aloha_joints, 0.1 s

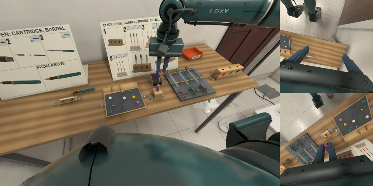R joints 111 49 -105 108 -77 86 -103, 435 -208 177, 0 0 -100, 33 94 0, 14. L joints 8 113 13 120 121 -95 33, 311 364 288, 0 0 -100, 0 100 0, 110. Torso joints 354. Base. Head -16 51. Camera 103 -21 476, 61 -18 -77, -28 -96 0
[0.140, 1.977, 0.227, 2.102, 2.108, -1.667, 0.576, 1.00, 1.929, 0.850, -1.838, 1.890, -1.349, 1.507, -1.800, 0.12, 0.354, 0.000, 0.000, 0.000, -0.281, 0.884]

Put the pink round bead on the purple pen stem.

[0.141, 1.973, 0.223, 2.105, 2.104, -1.665, 0.577, 1.00, 1.929, 0.851, -1.861, 1.903, -1.357, 1.483, -1.792, 0.00, 0.355, 0.000, 0.000, 0.000, -0.281, 0.884]
